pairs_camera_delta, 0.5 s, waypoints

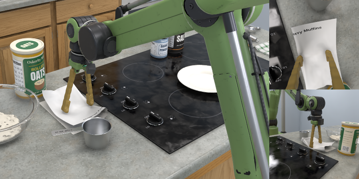R -182 49 1317, -12 89 45, -75 21 -63, 79. Camera 732, 5 -86 -50

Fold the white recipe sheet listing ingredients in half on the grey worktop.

position x=+3 y=+1 z=+4 rotation rx=-2.2 ry=-1.2 rz=+1.8 grip=-52
